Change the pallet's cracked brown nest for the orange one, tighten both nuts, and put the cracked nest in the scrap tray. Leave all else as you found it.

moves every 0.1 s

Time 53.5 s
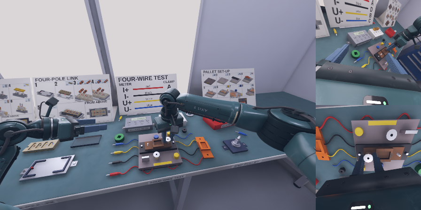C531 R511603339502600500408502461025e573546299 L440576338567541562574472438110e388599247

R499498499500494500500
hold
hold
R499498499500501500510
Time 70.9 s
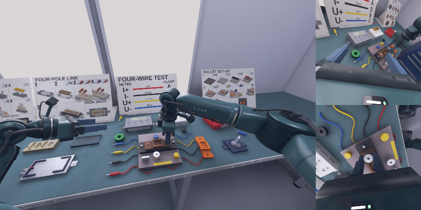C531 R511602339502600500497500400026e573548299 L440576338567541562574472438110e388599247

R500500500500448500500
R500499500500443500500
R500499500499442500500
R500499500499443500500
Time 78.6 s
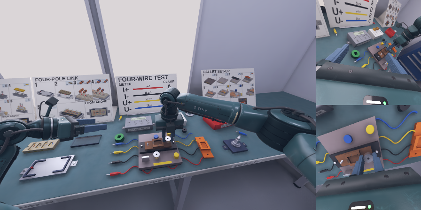C531 R511602339502600500598498520025e573547299 L440576338567541562574472438110e388599247

R499498500500443500500
R499498500500442500500
R499498500499442500500
R499498500499443501500
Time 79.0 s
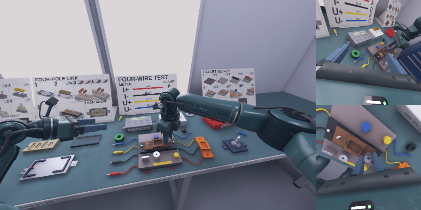C531 R511602339503600500548499588025e573546299 L440576338567541562574472438110e388599247

R499498500499442501500
R499498500499442501500
R499498500499443501500
R499498500499443501500
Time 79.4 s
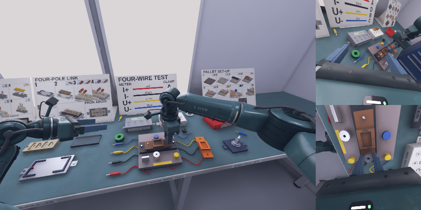C531 R511602339502600500463501593025e573546299 L440576338567541562574472438110e388599247

R499498500499443501500
R499498499499443500500
R499497499499443500500
R499497499499443500500
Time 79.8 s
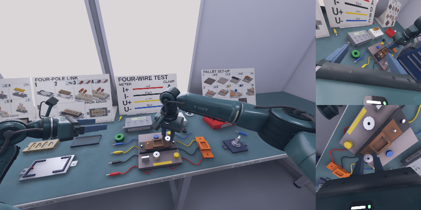C531 R511601339502600500405502532025e573546299 L440576338567541562574472438110e388599247

R499499500499443500500
R500500500499443500500
R500500499500455500500
R500500500500478500500
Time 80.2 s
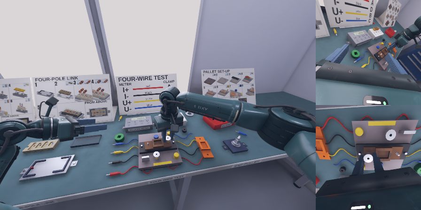C531 R511601339502600500408502461025e573545299 L440576338567541562574472438110e388599247

hold
hold
hold
R500497499
R500494499
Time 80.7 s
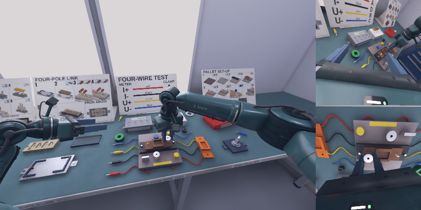C531 R511601339502600500408502460025e573545299 L440576338567541562574472438110e388599247

R500490499
R500488496
R499490488
R498494480
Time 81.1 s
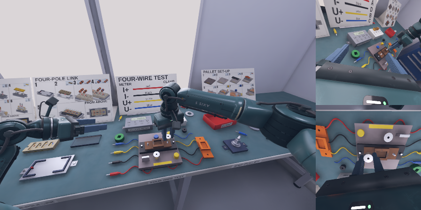C531 R510596337502600500408502460025e574543299 L440576338567541562574472438110e388599247

R498497472
R498500467
R498505471
R498511478
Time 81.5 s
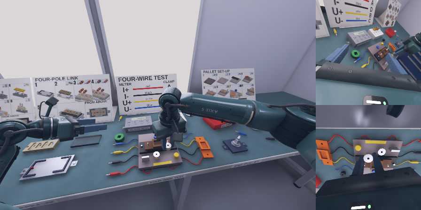C531 R509597324502600500408502460025e579543298 L440576338567541562574472438110e388599247

R499518488
R500523495
R500520499
R500515500
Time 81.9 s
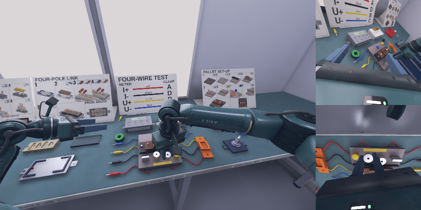C531 R509605321502600500408502460025e579548298 L440576338567541562574472438110e388599247

R500509500
R500505500
hold
hold
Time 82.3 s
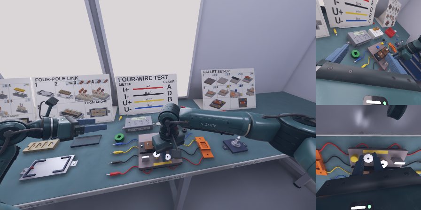C531 R509608321502600500408502460025e579549298 L440576338567541562574472438110e388599247

R500501500500500500513
hold
hold
hold
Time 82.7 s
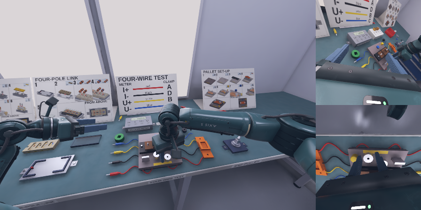C531 R509608321502600500408502460038e579549298 L440576338567541562574472438110e388599247

R500498500
R500492500
R500486500500501500500
R500479500499506500500
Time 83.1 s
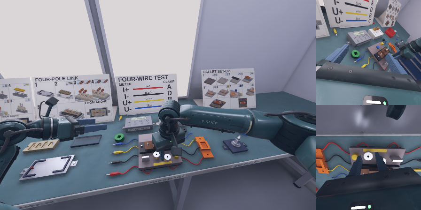C531 R509604321502600500408502462038e580548298 L440576338567541562574472438110e388599247

R499476500497512500500
R497481500495524498500
R497488501494536496500
R496493501494544495500
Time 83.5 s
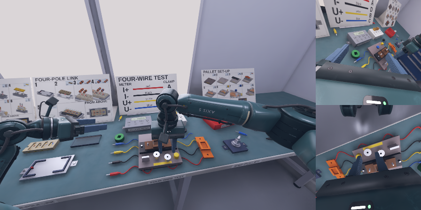C531 R508596321504600491400504504038e577544298 L440576338567541562574472438110e388599247

R496497501494547494500
R495498501496548493500
R496498502498547492500
R496498502500545491500
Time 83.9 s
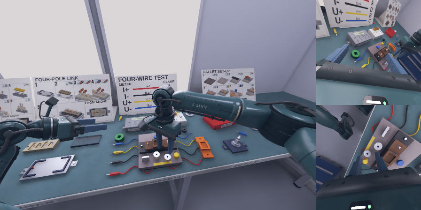C531 R506595322506598484429515568038e572543300 L440576338567541562574472438110e388599247

R497499503502542491500
R497499503504541491500
R497499504506540492500
R497499504508538492500
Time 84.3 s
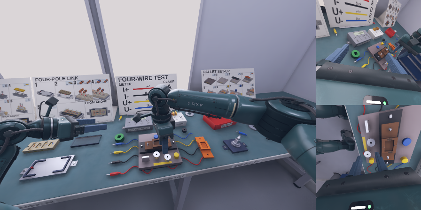C531 R505595323509599487484515598038e569540300 L440576338567541562574472438110e388599247

R497500504510537493500
R497500504512536495500
R497499505514534496500
R498499505517532498500
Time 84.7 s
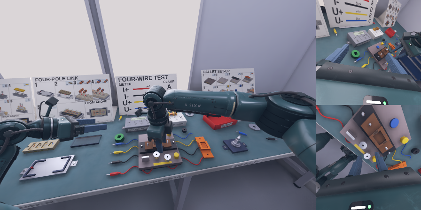C531 R503595325513599501536494593038e567536300 L440576338567541562574472438110e388599247

R498499506519531500500
R498499507520529503500
R497499507522527505500
R498499507524526509500
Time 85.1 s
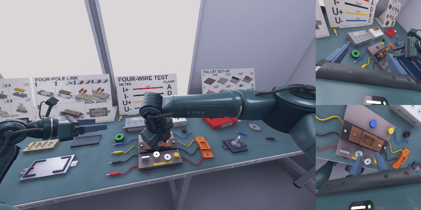C531 R503594328513595528572471564038e568532299 L440576338567541562574472438110e388599247

R497498507525523512500
R497498507526521516500
R497497508527518520500
R497497508527515524500
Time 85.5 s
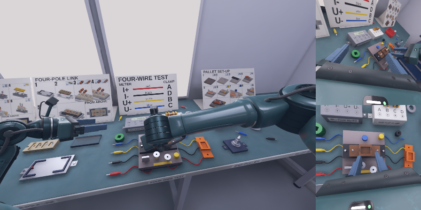C531 R501593331503579561593476527038e572531298 L440576338567541562574472438110e388599247

R496496507527511526500
R496496505522507522500
R497496504516503517500
R498498502508501509500
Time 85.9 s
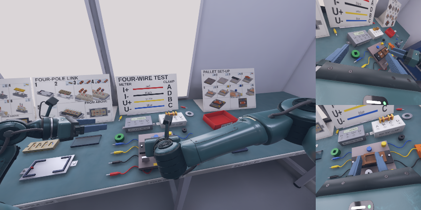C531 R500592333488557582599499515038e578539298 L440576338567541562574472438110e388599247

R500500501503500503500
R500499501
hold
hold
hold
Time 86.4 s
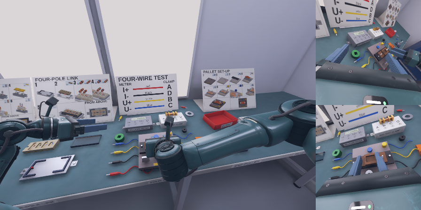C531 R500591333487555582599500516038e578540298 L440576338567541562574472438110e388599247

R500503502500501500522
R500507504
R499511506500500499500e496502501
R499514508
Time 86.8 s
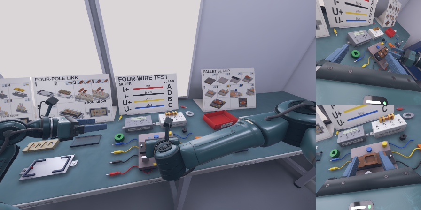C531 R499594335488555582599499515060e577540298 L440575338567541562574472438110e388599247

R499514509
R499514508
R499514507
R499512505500500499500
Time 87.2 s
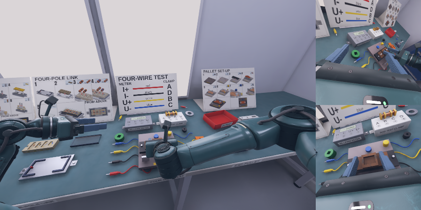C531 R499600339488555582599499515060e576544299 L440575338567541562574472438110e388599248

R500510503
R500506502
R500503501
hold
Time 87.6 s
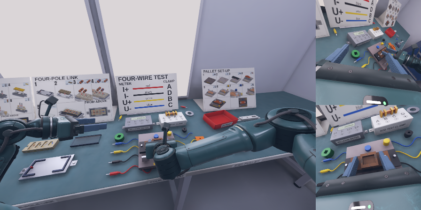C531 R499603339488555582599498515060e576546299 L440575338567541562574472438110e388599248

R500500500
hold
R500500500500500500460
R500500500500500500460
R500500500500500500460
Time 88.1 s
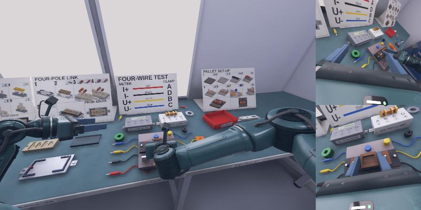C531 R499603340488555582599498515048e576546299 L440575338567541562574472438110e388599248

R500500500500500500490
R500499500500500500490
R500497500500500500490
R500494500
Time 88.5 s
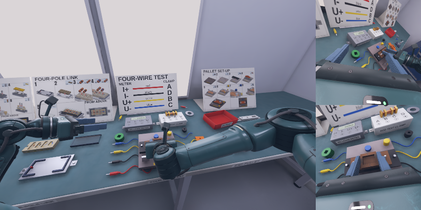C531 R499602339488555582599498515047e576546299 L440575338567541562574472438110e388599248

R500490500
R500487500
R500485500e501488500
R501483500e502486499 Le501498498
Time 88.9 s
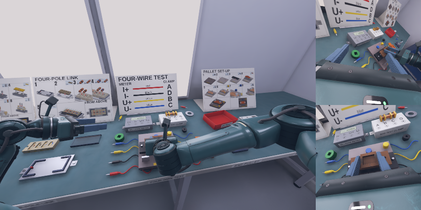C531 R499598339489556582599498515047e576544298 L440576338567541562574472438110e388599247

R506482502499499500500
R513483505497498500500
R528484511496497499500
R541489515494495498500e545483479
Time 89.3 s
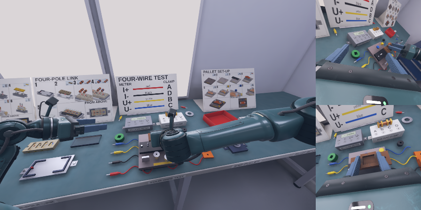C531 R506591342487559580598498518047e585537295 L440576338567541562574472438110e388599247

R548492518493495498500e547483474
R551493519494495499500e544488471
R554495520495495499500e541491469
R554497520496496499500e536493469
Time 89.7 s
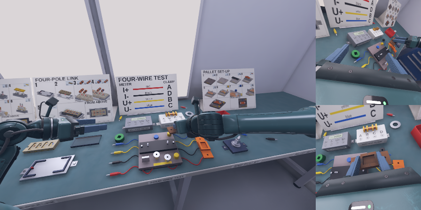C531 R528588350482567572597498526047e605531283 L440576338567541562574472438110e388599247

R552498520497497499500e529496472
R552499520498497499500e523497475
R554500521500497500500e520500477
R554501521e517501479
